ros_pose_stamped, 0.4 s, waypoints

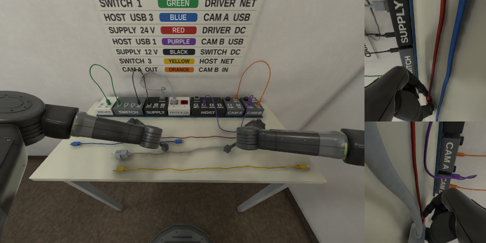R 523 -368 11, 0 -81 -59, 100 1 -1, 7, tips 14 32 124, 15 63 125, 7 43 74, -10 40 66, -21 39 60. L 531 256 11, 1 81 -59, -100 0 -1, 6, tips 15 -32 124, 15 -63 127, 7 -44 74, -10 -41 66, -22 -39 60. Base. Head 0 35. Camera 164 -1 466, 71 0 -70, 0 -100 0
right_pose: {position: {x: 0.5234, y: -0.3683, z: 0.0114}, orientation: {x: 0.626, y: 0.633, z: -0.323, w: 0.321}}
right_gripper: {position: 0.0065}
right_thumb: {thumb_x: 0.0139, thumb_y: 0.0319, thumb_z: 0.1241}
right_index: {index_x: 0.0153, index_y: 0.0635, index_z: 0.1253}
right_middle: {middle_x: 0.0065, middle_y: 0.0433, middle_z: 0.0743}
right_ring: {ring_x: -0.0101, ring_y: 0.0398, ring_z: 0.0662}
right_little: {little_x: -0.0213, little_y: 0.0387, little_z: 0.0598}
left_pose: {position: {x: 0.5306, y: 0.2559, z: 0.0113}, orientation: {x: -0.630, y: 0.629, z: 0.318, w: 0.326}}
left_gripper: {position: 0.0058}
left_thumb: {thumb_x: 0.0145, thumb_y: -0.0322, thumb_z: 0.1244}
left_index: {index_x: 0.0151, index_y: -0.0625, index_z: 0.1266}
left_middle: {middle_x: 0.0065, middle_y: -0.0436, middle_z: 0.0744}
left_ring: {ring_x: -0.0100, ring_y: -0.0406, ring_z: 0.0662}
left_little: {little_x: -0.0216, little_y: -0.0393, little_z: 0.0596}
base: {forward: 0.0000, left: 0.0000, turn_left: 0.000}
head: {pan: 0.002, tilt: 0.611}

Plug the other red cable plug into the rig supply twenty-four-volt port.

right_pose: {position: {x: 0.5234, y: -0.3681, z: 0.0108}, orientation: {x: 0.626, y: 0.633, z: -0.323, w: 0.321}}
right_gripper: {position: 0.0000}
right_thumb: {thumb_x: 0.0150, thumb_y: 0.0380, thumb_z: 0.1241}
right_index: {index_x: 0.0163, index_y: 0.0568, index_z: 0.1255}
right_middle: {middle_x: 0.0057, middle_y: 0.0440, middle_z: 0.0740}
right_ring: {ring_x: -0.0104, ring_y: 0.0403, ring_z: 0.0661}
right_little: {little_x: -0.0210, little_y: 0.0386, little_z: 0.0598}
left_pose: {position: {x: 0.5297, y: 0.2565, z: 0.0095}, orientation: {x: -0.629, y: 0.630, z: 0.319, w: 0.323}}
left_gripper: {position: 0.0003}
left_thumb: {thumb_x: 0.0146, thumb_y: -0.0377, thumb_z: 0.1244}
left_index: {index_x: 0.0163, index_y: -0.0525, index_z: 0.1255}
left_middle: {middle_x: 0.0065, middle_y: -0.0437, middle_z: 0.0744}
left_ring: {ring_x: -0.0101, ring_y: -0.0403, ring_z: 0.0658}
left_little: {little_x: -0.0214, little_y: -0.0394, little_z: 0.0596}
